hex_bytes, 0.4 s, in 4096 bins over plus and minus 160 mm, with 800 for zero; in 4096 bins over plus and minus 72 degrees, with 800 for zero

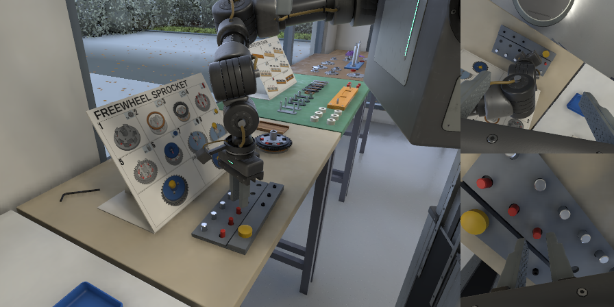R 21 428 604, 0 100 0, -58 0 82, 23. L 90 13 565, 0 100 0, -19 0 -98, 110. Base. Camera 1358, 0 45 89, 100 0 0

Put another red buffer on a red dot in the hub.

8098048A6800800800C96800800800800800800000800800800
